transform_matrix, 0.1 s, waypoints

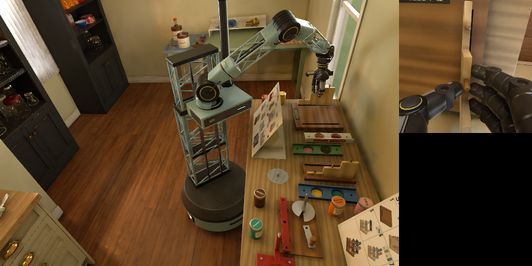R 244 731 120, 12 -6 -99, -79 61 -13, 7, tips 0 -16 175, 30 14 178, 0 14 178, -30 14 178. Base. Camera 1201 -566 1084, -71 29 -64, 47 87 -12
matrix: -0.607 -0.786 0.118 0.244 -0.794 0.605 -0.056 0.731 -0.027 -0.128 -0.991 0.120; gripper: 0.007; thumb: 0.000 -0.016 0.175; index: 0.030 0.014 0.178; middle: 0.000 0.014 0.178; ring: -0.030 0.014 0.178
base: 0.000 0.000 0.000

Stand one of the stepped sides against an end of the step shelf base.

matrix: -0.607 -0.785 0.119 0.244 -0.794 0.606 -0.054 0.731 -0.029 -0.127 -0.991 0.118; gripper: 0.000; thumb: 0.000 -0.004 0.170; index: 0.030 0.007 0.175; middle: 0.000 0.006 0.174; ring: -0.030 0.007 0.175
base: -0.001 0.000 0.000
